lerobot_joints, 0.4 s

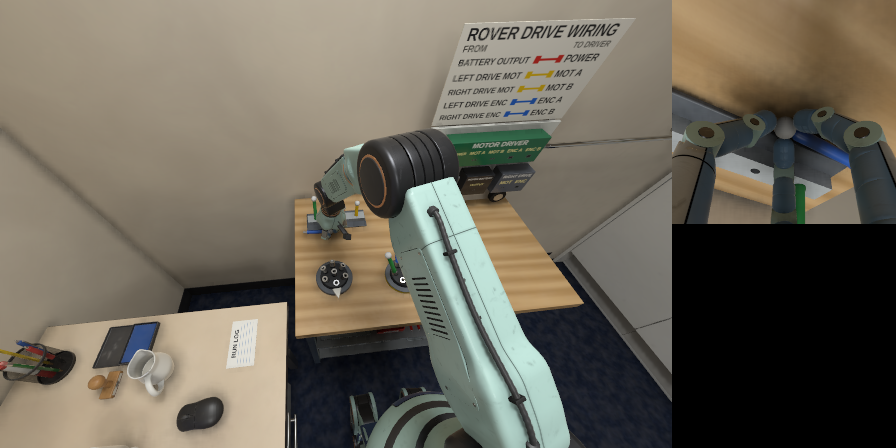R joints -17 48 86 -11 28 -63, 578 167 19, 21 1 -98, 2 100 1, 17, tips 0 -16 147, 15 9 147, -15 8 147. Torso joints 281. Base. Camera 47 202 726, 62 -6 -78, -10 -99 0
{"j1.pos": -16.6, "j2.pos": 47.8, "j3.pos": 86.3, "j4.pos": -11.1, "j5.pos": 27.5, "j6.pos": -63.0, "grip.pos": 12, "thumb_x.pos": 0.0, "thumb_y.pos": -15.7, "thumb_z.pos": 146.8, "index_x.pos": 15.0, "index_y.pos": 8.7, "index_z.pos": 146.5, "middle_x.pos": -14.7, "middle_y.pos": 8.4, "middle_z.pos": 146.6, "t1.pos": 281.5, "forward.pos": 0.0, "left.pos": 0.0, "turn_left.pos": 0.0}

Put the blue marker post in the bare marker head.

{"j1.pos": -17.0, "j2.pos": 46.3, "j3.pos": 89.0, "j4.pos": -11.8, "j5.pos": 26.4, "j6.pos": -61.9, "grip.pos": 0, "thumb_x.pos": 0.0, "thumb_y.pos": -6.3, "thumb_z.pos": 142.5, "index_x.pos": 3.5, "index_y.pos": 1.5, "index_z.pos": 140.3, "middle_x.pos": -3.3, "middle_y.pos": 2.1, "middle_z.pos": 140.4, "t1.pos": 281.5, "forward.pos": -0.2, "left.pos": 0.0, "turn_left.pos": 0.0}
